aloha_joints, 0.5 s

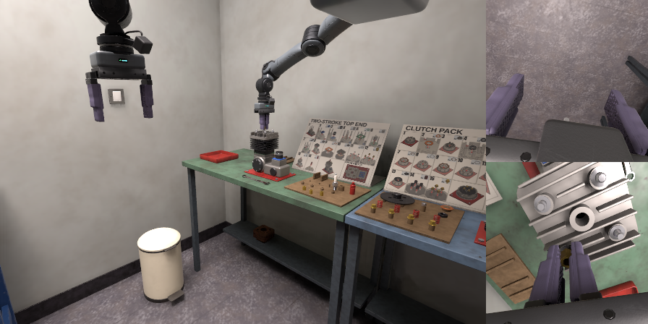R joints 62 20 -53 18 -71 -32 89, 610 -350 232, -1 0 -100, 26 97 0, 12. L joints 8 84 -22 117 -80 -11 118, 325 458 361, 0 0 -100, 0 -100 0, 94. Torso joints 699. Base. Camera -265 686 403, 68 -68 -25, -71 -70 -1
[0.143, 1.471, -0.386, 2.044, -1.399, -0.198, 2.053, 1.00, 1.086, 0.348, -0.917, 0.316, -1.231, -0.557, 1.553, 0.13, 0.699, 0.000, 0.000, 0.000]

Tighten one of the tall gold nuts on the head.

[0.143, 1.471, -0.386, 2.043, -1.399, -0.198, 2.053, 1.00, 1.087, 0.348, -0.928, 0.318, -1.229, -0.546, 1.460, 0.29, 0.699, 0.000, 0.000, 0.000]
